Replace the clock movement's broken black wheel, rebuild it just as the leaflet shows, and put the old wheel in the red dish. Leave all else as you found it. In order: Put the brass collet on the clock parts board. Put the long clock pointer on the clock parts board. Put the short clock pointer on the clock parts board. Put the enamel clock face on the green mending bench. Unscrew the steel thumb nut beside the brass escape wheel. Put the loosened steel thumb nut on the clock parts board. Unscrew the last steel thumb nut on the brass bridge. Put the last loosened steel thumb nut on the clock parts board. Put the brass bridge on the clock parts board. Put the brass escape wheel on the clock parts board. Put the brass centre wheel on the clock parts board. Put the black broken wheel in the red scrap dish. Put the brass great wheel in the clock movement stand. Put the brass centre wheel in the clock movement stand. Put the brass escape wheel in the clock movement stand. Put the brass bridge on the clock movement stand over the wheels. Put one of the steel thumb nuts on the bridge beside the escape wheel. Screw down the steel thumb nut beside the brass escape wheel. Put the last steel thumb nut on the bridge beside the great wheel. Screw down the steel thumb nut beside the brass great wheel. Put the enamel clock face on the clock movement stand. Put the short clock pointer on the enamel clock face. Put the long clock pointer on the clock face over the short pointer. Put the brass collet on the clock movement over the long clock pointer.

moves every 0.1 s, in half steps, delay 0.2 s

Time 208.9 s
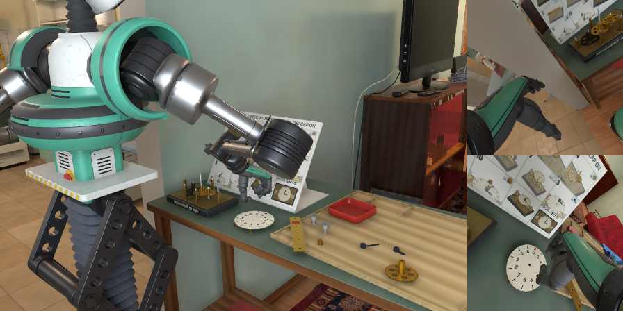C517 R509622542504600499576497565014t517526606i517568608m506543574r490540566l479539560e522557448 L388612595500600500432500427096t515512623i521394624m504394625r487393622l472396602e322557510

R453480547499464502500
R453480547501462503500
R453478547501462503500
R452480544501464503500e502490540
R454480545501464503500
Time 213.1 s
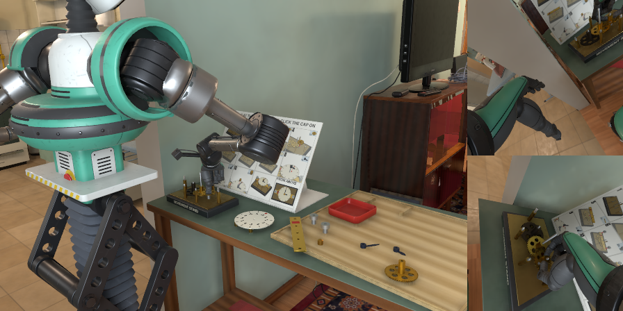C517 R474628577501600502492498600002t519533605i519558608m506543571r490540563l479539557e515560478 L388612595500600500432500427096t515512623i521394624m504394625r487393622l472396602e322557510

R498466499m500500497r500500497l500500498
R500456500m500500497r500500497l500500498
R500458500m500500497l500501498
R500460500
R498472499t500502499i501495497m500501498r500501498l500501499
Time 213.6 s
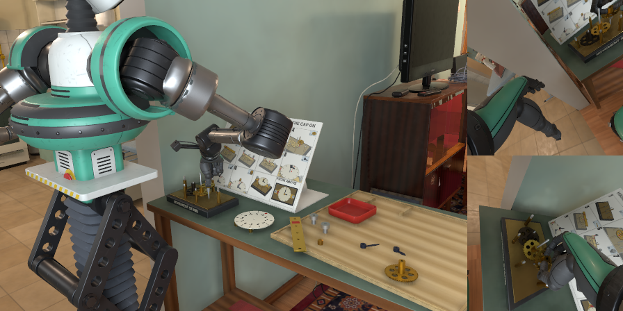C517 R474621577501600502492498600003t518533606i519559608m506544566r490540559l479539553e517556478 L388612595500600500432500427096t515512623i521394624m504394625r487393622l472396602e322557510

R500486500t500503499i501494497m500501498l500501499
R502494501t500504498i501493496
Rt500505498i501492496m500501499r499501499l500501499
R500498500t500506497i502491495
Rt500507496r499502499
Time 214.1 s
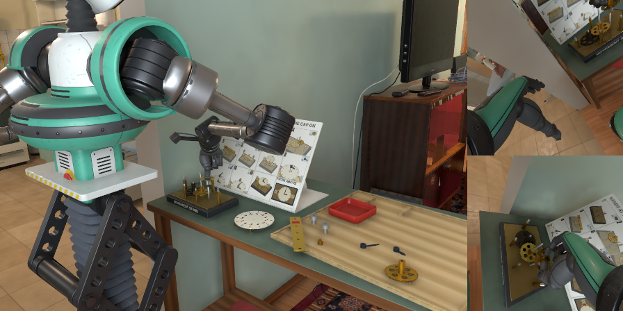C517 R473616577501600502492498600003t518534606i518558608m506545563r490541557l479541552e518554478 L388612595500600500432500427096t515512623i521394624m504394625r487393622l472396602e322557510

hold
Rt500509496i501488494
hold
hold
R500478500
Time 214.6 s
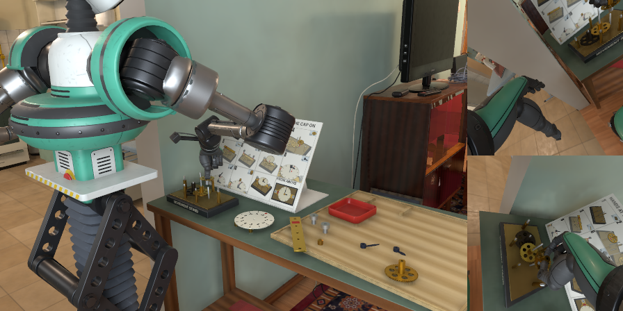C517 R473615577501600502492498600003t518534606i518558608m506545563r490543556l478541551e518554478 L388612595500600500432500427096t515512623i521394624m504394625r487393622l472396602e322557510

R501456498
R505446496
R513450489t500507497i502490494
R533470478497502501500t500504498i502493496
R555496464497504501500t499503498i501494496e527480456
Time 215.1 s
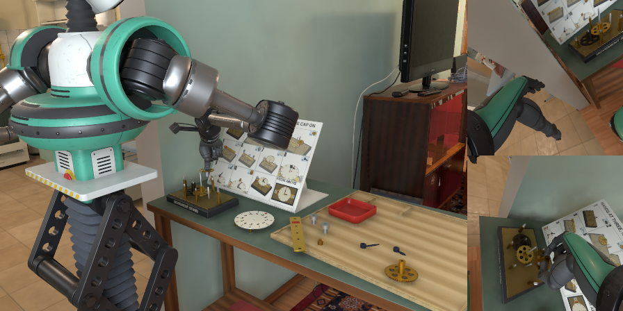C517 R474607576501600502492498600003t518534606i518558609m506545563r490543556l478541551e520552478 L388612595500600500432500427096t515512623i521394624m504394625r487393622l472396602e322557510

R573512452500504500500e529480436
R584516444500504500500
R588518442499504502500t500503499
R588520442499504502500
R588520442500504500500
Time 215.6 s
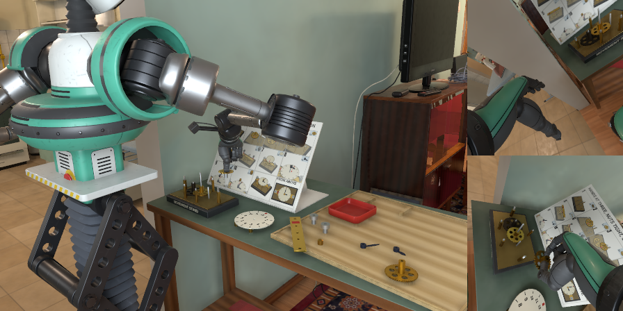C517 R492607564501600501495499600003t518534606i518558609m506545563r490543556l478541551e527546464 L388611595500600500432500427096t515512623i521394624m504394625r487393622l472396602e322557510

R588518442500506500500
R588518442
R588518442500504500500e504470445
R589520440498506499500
R590518443500506500500
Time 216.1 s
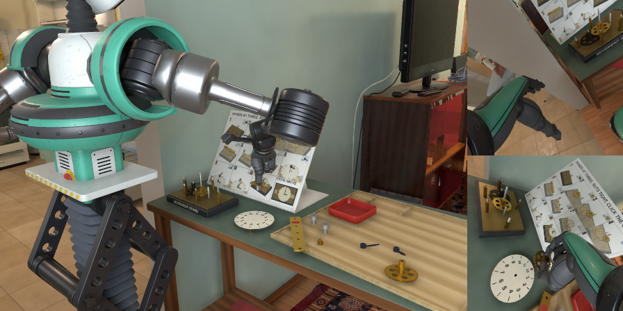C517 R516612549501600501499499600003t518533606i518558608m506545563r490543556l478541551e529541445 L388612595500600500432500427096t515512623i521394624m504394625r487393622l472396602e322557510

R588520442499504502500
R588518442500504500500
R588518442500504500500t500504498
R588518442500504500500
R588518442500506500500
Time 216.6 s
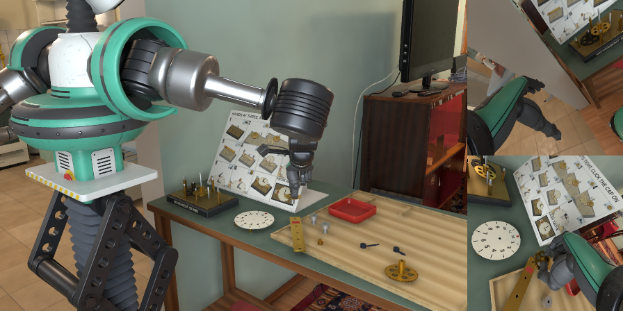C517 R541618533501600501504499600003t518533606i518558608m506545563r490543556l478541551e529535433 L388612595500600500432500427096t515512623i521394624m504394625r487393622l472396602e322557510

R588520442t500505498i502492496
R587522444500504500500t500506497i502491495
R582526445500504500500t500505498i502492496
R567532455t500506497i501492495
R547538469499502497500t500507497i501491495e501518519
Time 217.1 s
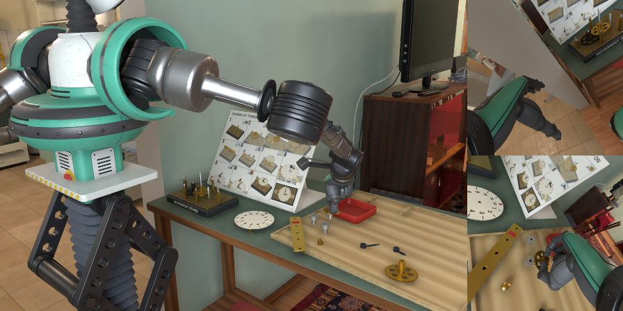C517 R565623517500600501509499600003t518533606i519558608m506545563r490543556l478541551e527536429 L388612595500600500432500427096t515512623i521394624m504394625r487393622l472396602e322557510

R526538483499502497500t500508496i501490494
R510532494t500509495i502489493
R501526498t500508496i502490494
R500516500t500504498i502493496
R500508500t500503499i501494497
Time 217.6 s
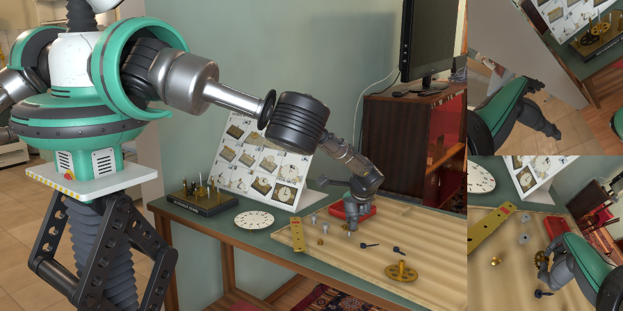C517 R574633511501600501510499599003t518534606i518558608m506545563r490543556l478541551e527541433 L388612595500600500432500427096t515512623i521394624m504394625r487393622l472396602e322557510

Rt500504498
Rt500505498i501493496
Rt500506497i502492495
Rt500505498i501493497
Rt500502499i500498499
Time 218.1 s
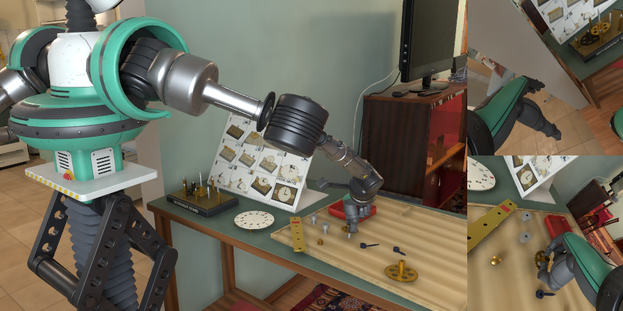C517 R574634511501600501510499599003t518533606i518558608m506545563r490543556l478541551e526542433 L387612595500600500432500427096t515512623i521394624m504394625r487393622l472396602e322557510

Rt500499500i500501500
R500502500t500498500
Rt500497500i500502500
Rt500497500i499503500
R499496502t500494500i499508500m500499502r500499501l500499501
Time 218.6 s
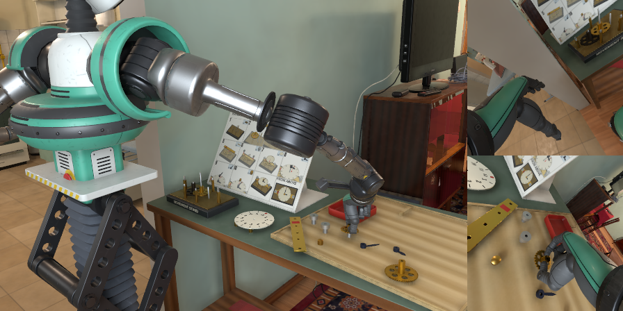C517 R574634511501600501510499599005t518532606i519559608m506545563r490543556l478541551e526542433 L387612595500600500432500427096t515512623i521394624m504394625r487393622l472396602e322557510

R497478501t499493501i498510500m500499505r500497503l501498503
R496460502t499496501i499506500m500500506r500498506l501498505
R482456511t499500501i500501500m500500506
R464464523500498500500t500502500m500500505
R442474538500496500500m500499505r500500502l500500502
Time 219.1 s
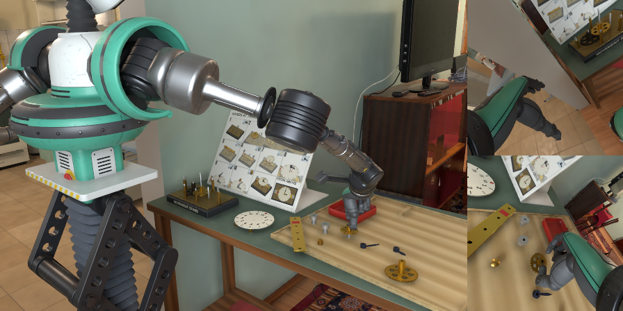C517 R573629512501600501510499599017t517525607i517569608m506544568r490540561l479539555e527540431 L388612595500600500432500427096t515512623i521394624m504394625r487393622l472396602e322557510

R425482552500496500500r500500502
R414484559500496500500r500500502l500500502
R410484562500496500500r500500502e508488514
R412484563501496498500r500500502l500500502
R413484561499496497500
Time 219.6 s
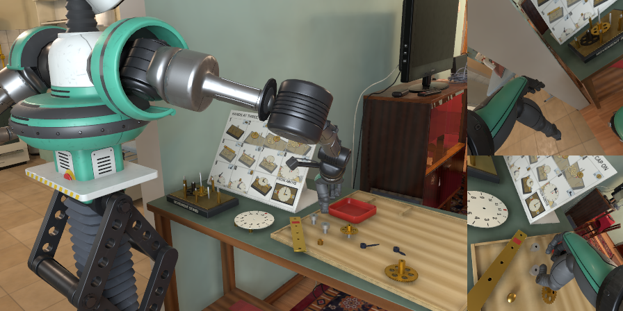C517 R555623524502600501507499600014t517527606i517568608m506543574r490540564l478539558e528535430 L388612595500600500432500427096t515512623i521394624m504394625r487393622l472396602e322557510

R411484560498496499500
R411482560501496498500l501500500
R411482560501496498500
R413482561501496498500
R411484560500496500500
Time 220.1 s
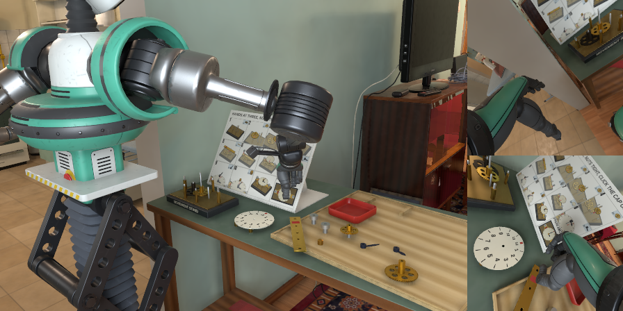C517 R530618541504600501503498600014t517527606i517568608m506543574r490540566l479539560e529537437 L388612595500600500432500427096t515512623i521394624m504394625r487393622l472396602e322557510

R411484560499496497500e499522559
R412484563499496497500
R412482563501494498500
R411484560501494498500
R411484560501496498500
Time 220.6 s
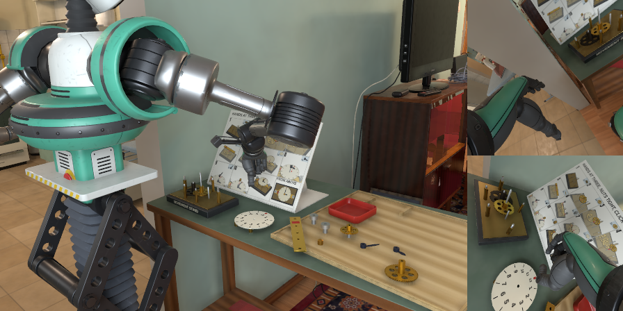C517 R506614557505600501499499600014t517527606i517568608m506543574r490540566l479539559e529543451 L388611595500600500432500427096t515512623i521394624m504394625r487393622l472396602e322557510

R411484560499496497500e479518582
R411484560499496497500
R411488560501496498500
R415492557501496498500
R430502546501496498500
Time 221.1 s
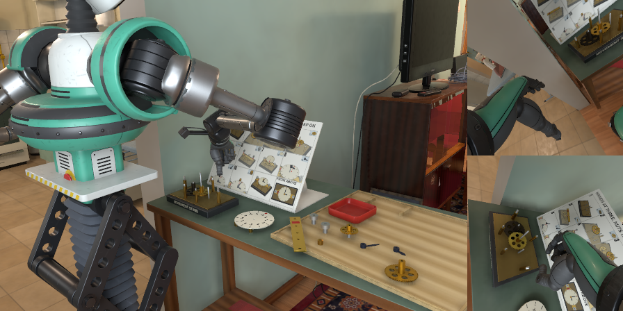C517 R481609574507600501494499600014t517527606i517568608m506543574r490540566l479539559e523550473 L388612595500600500432500427096t515512623i521394624m504394625r487393622l472396602e322557510

R449514533
R472532516500498500500e478512522
R490546506e486512508
R500548500
R501544498
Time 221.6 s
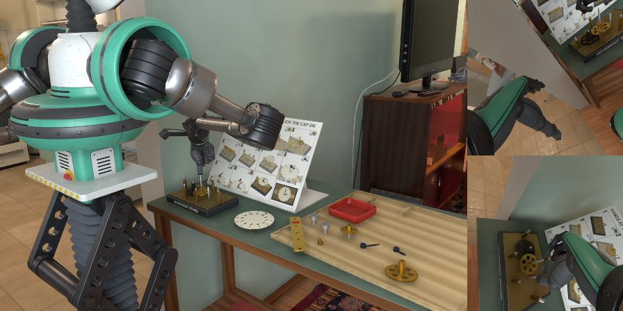C517 R467614583508600501492500600014t517527606i517568608m506543574r490540566l479539559e514554487 L387612595500600500432500427096t515512623i521394624m504394625r487393622l472396602e322557510

R501530498
R500514500
R500506500
hold
hold
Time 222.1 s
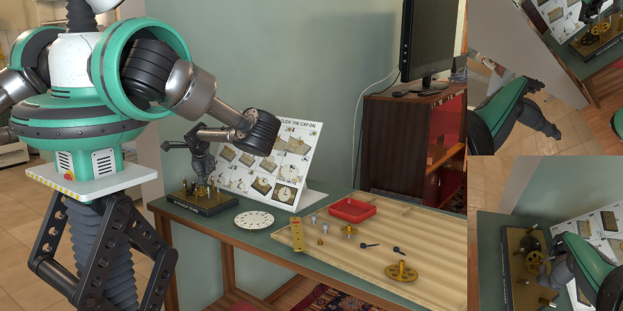C517 R467622583508600501492499600014t517527606i517568608m506543574r490540566l479539559e511558487 L388612595500600500432500427096t515512623i521394624m504394625r487393622l472396602e322557510

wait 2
R500510500
R500522500
R500524500
R500520500t500503500i500497500
R500514500t500505500i500495500
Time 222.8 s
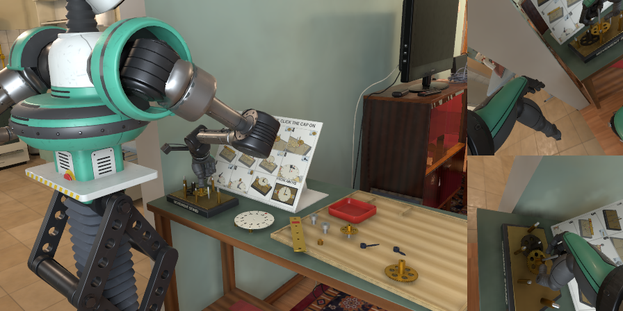C517 R467625583508600501492499600014t517527606i517568608m506543574r490540566l479539559e510559487 L388612595500600500432500427096t515512623i521394624m504394625r487393622l472396602e322557510

Ri501495500
R499500502i501495500
Ri501495500
Rt500501500i500495500
Rt500502500i500495500
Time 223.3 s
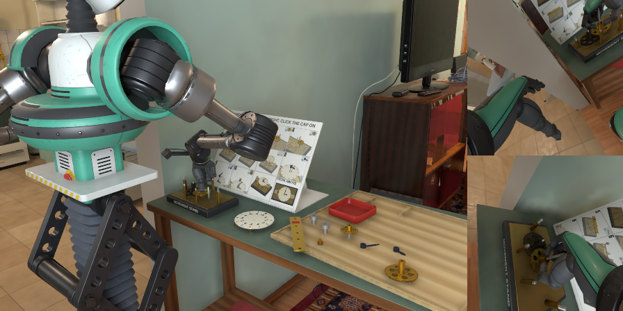C517 R467628583508600501492499600006t517531607i518562608m506543574r490540566l479539559e509560487 L388612595500600500432500427096t515512623i521394624m504394625r487393622l472396602e322557510

Rt500500499i500498499
Rt501504497i501496496m500500498r500500498l500500498
Rt501506497i501494496m500500497r500500497
Rm500500497l501500497
R500498500t500506498i501493497m500500497r500500497
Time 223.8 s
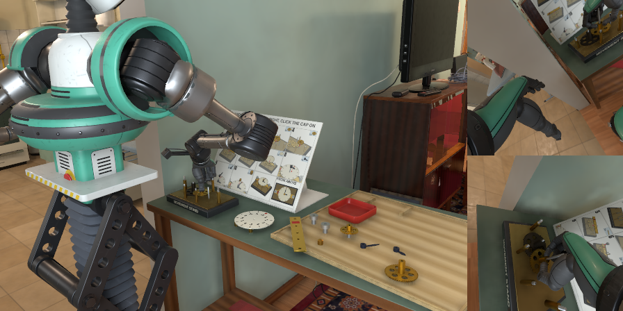C517 R467628583508600501492499600004t518532606i518558608m506543574r490540565l479539559e509560487 L388612595500600500432500427096t515512623i521394624m504394625r487393622l472396602e322557510

R500490500i502492497m500500497r500500497l501501497
R500480500m500500497
R498468499m500500497r500501497l500500498
R498458499t500506497m500500497l500500498
R498450499e517478503
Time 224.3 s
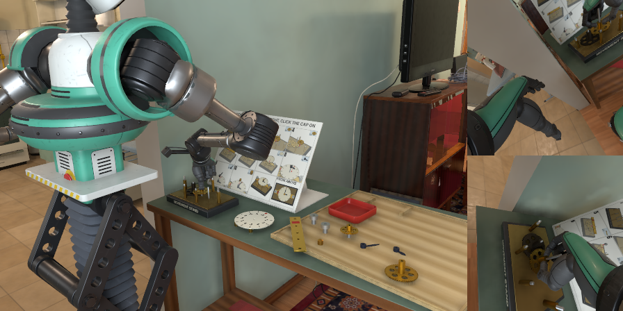C517 R468626583507600502492499600002t518533606i519558608m506543569r490540561l479540555e510559487 L388612595500600500432500427096t515512623i521394624m504394625r487393622l472396602e322557510

R498448499500500500500t500507497i500491495m500500497r500501498l500501498e517476503
R498450499t500508496i501490494r500501498e515478502
R498450499t500505498i501493496m500501498r500501498
R501456498t500503499i501495497m500501498l500501499
R501462498r500501499
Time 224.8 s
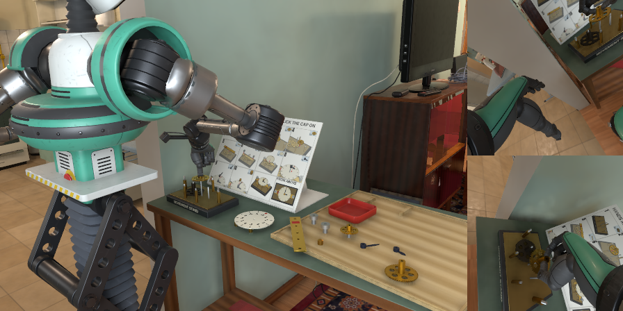C517 R467613583508600502492498600002t518534606i518558609m506543565r490542557l478541552e514554487 L388612595500600500432500427096t515512623i521394624m504394625r487393622l472396602e322557510

R501474498t500503498m500501499
R500486500
R500494500
hold
hold
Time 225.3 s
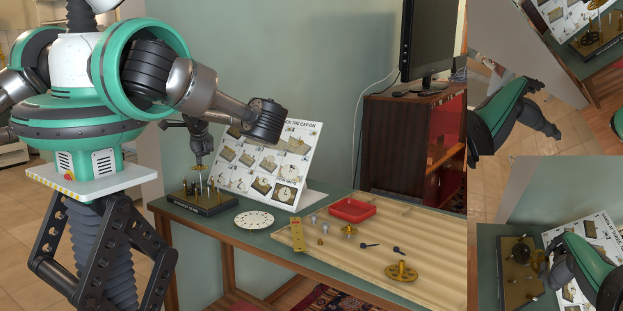C517 R467605583508600502492499600003t518533606i518558608m506545563r490543556l478542551e515551488 L388612595500600500432500427096t515512623i521394624m504394625r487393622l472396602e322557510

hold
hold
R510492490
R525486475
R548492456
R567506439
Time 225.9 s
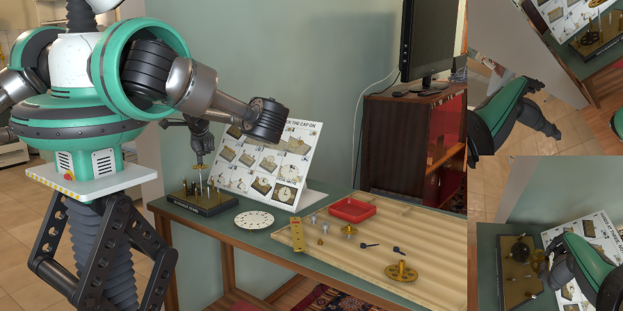C517 R469604581508600502492499600003t518533606i518558608m506545563r490543556l478542551e516551487 L387612595500600500432500427096t515512623i521394624m504394625r487393622l472396602e322557510

R575514428i501494496e540484413
R576516426t500504498i502493496e536478408
R578518427t500506497i502492495e529476408
R576520426t499504498i501493496e522476409
R576520426t499503499i500494497e514476411
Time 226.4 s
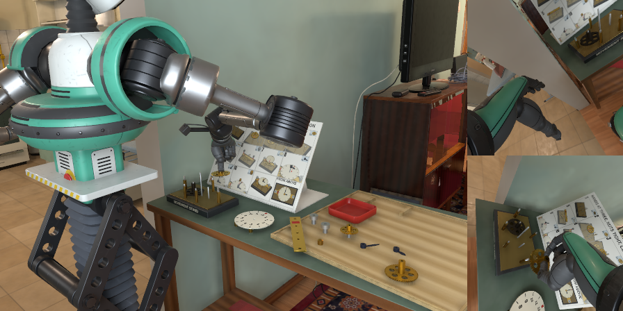C517 R488606564508600502492498600003t518533606i519558608m506545563r490543556l478542551e526547467 L388611595500600500432500427096t515512623i521394624m504394625r487393622l472396602e322557510

R576520426e509470415
R576520426
R578520427
R576520426499500502500
R577518429
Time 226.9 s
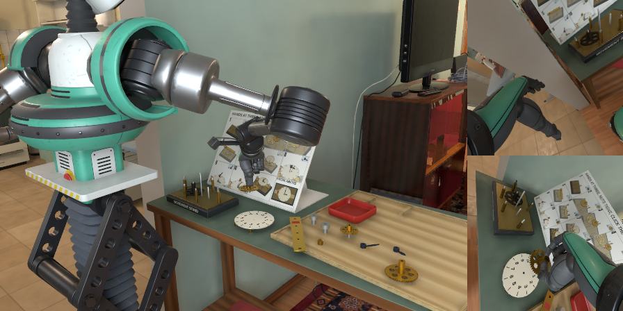C517 R509612544508600502492498600003t517533606i518558608m506545563r490543556l478542551e529540443 L388612595500600500432500427096t515512623i521394624m504394625r487393622l472396602e322557510

R577518429
R578520427
R576520426
R575518428
R575520428
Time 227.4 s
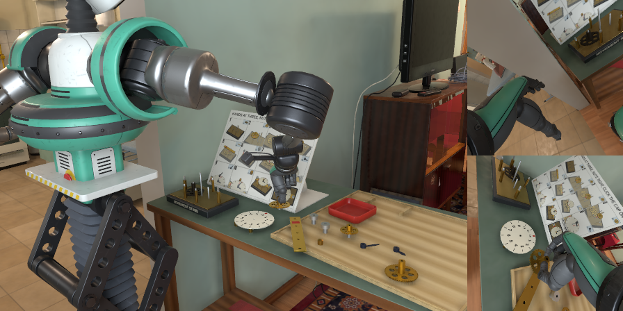C517 R530617524508600502492499600003t517533606i518558608m506545563r490543556l478542551e527532425 L388612595500600500432500427096t515512623i521394624m504394625r487393622l472396602e322557510

R576520426
R578518427
R575518428
R574518430
R569518436500500500500i501494496
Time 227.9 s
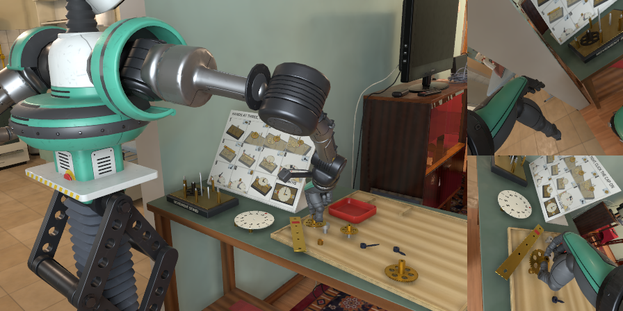C517 R551623504508600502492499600003t517533606i518558608m506545563r490543556l478542551e523528417 L388612595500600500432500427096t515512623i521394624m504394625r487393622l472396602e322557510

R550520452
R530526471500500500500
R514530487
R505532496
R500526500
